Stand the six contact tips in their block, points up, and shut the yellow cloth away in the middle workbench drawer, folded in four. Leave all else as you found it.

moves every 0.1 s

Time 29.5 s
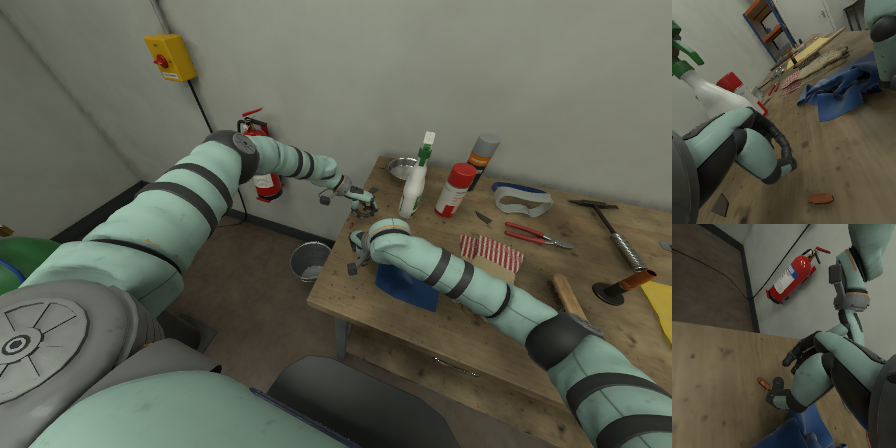C549 R512624332500600500465500594011t514523590i515556592m505536563e580591270 L521629371519596481402521506000t515467590i516458591m505462554e452551333 E522546

L502509495510514508500
L502508496510514508500
L502507497509513508500
L502508496510513508500
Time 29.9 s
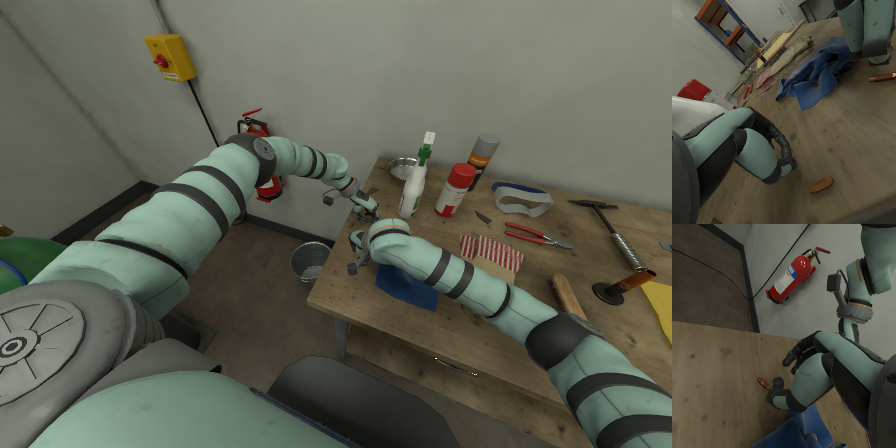C549 R512624332500600500465500594011t514523590i515556592m505536563e580591270 L522634370505600492404507529000t515467590i516458591m505462554e460551332 E522546

L502508495510513508500
L502504497506509505500
L501500498
hold
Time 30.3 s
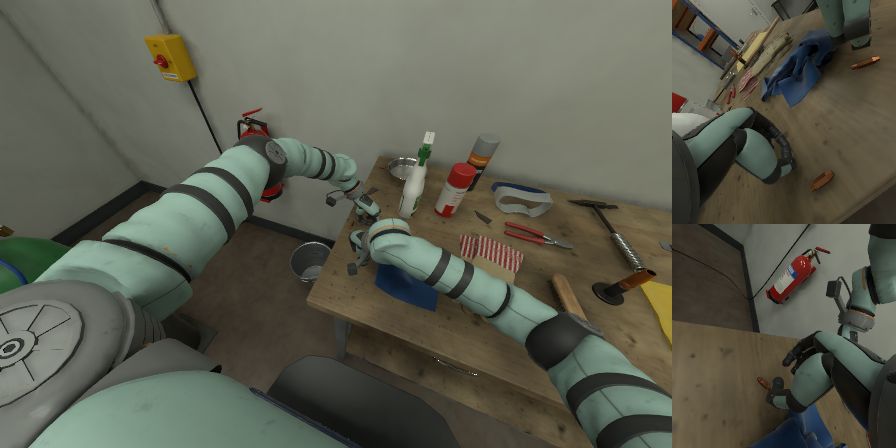C549 R512624332500600500465500594011t514523590i515556592m505536563e580591270 L522636370498600500408499539000t515467590i516458591m505462554e464552331 E522546

hold
hold
L500498498
L499497498
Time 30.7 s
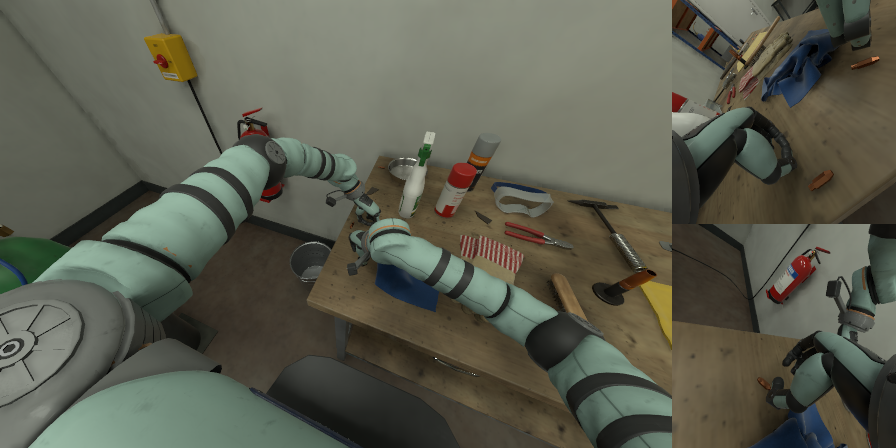C549 R512624332500600500465500594011t514523590i515556592m505536563e580591270 L522636370499600500408499539000t515467590i516458591m505462554e464552331 E522546

R501501498 L497496499t500502500i500497500m500501502
R501504498500499500500 L495494500501501500500t500507501i499490501m500501503
R501507499 L493491500t499510501i498487501m500501507
R501508498500499500500 L491491500500501501500t500508500
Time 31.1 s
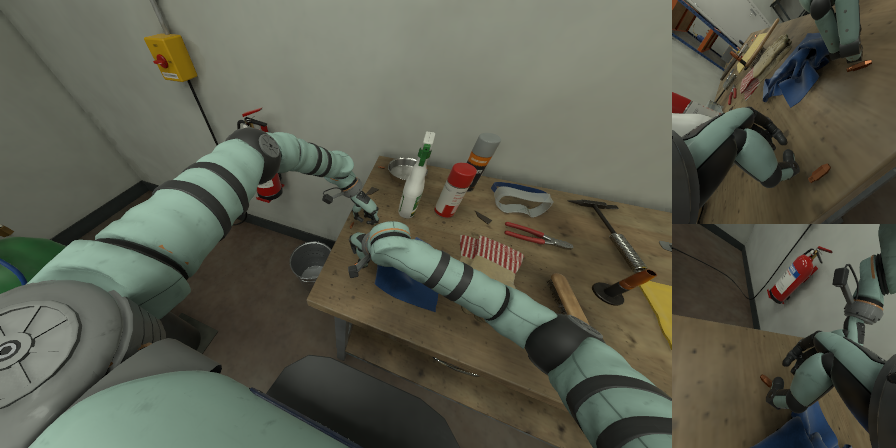C549 R512627331500600500464500593011t514523590i515556592m505536563e580592269 L520633371498600500408498540005t514474591i515448592m505464559e462549331 E522546

R501508497 L490493500m500500505
R502509498501499500500 L489495499500501500500m500500502
R503509499501498500500 L489498497
R502509499 L489499496
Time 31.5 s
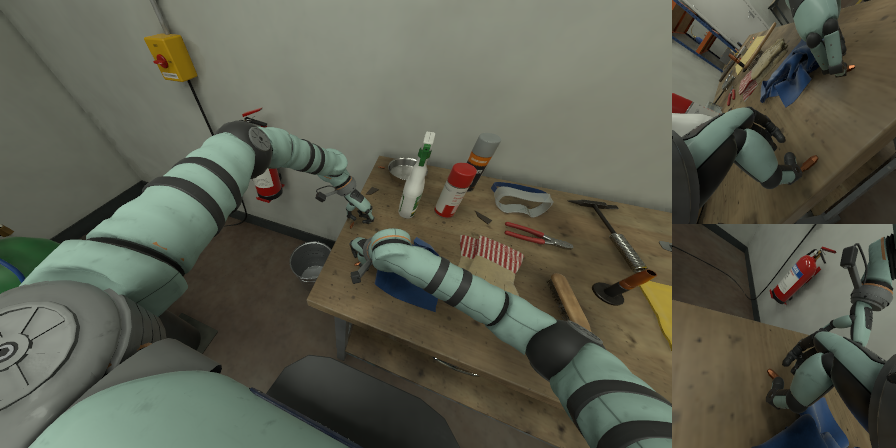C549 R513631331500600500462500592011t514523590i515556592m505536563e580594268 L515633371498600500409498541010t515476590i514444592m505464562e459547332 E522546

R501509498 L488499497
R501507498 L489499497
R501505498 L491499497
R500503498 L495499498
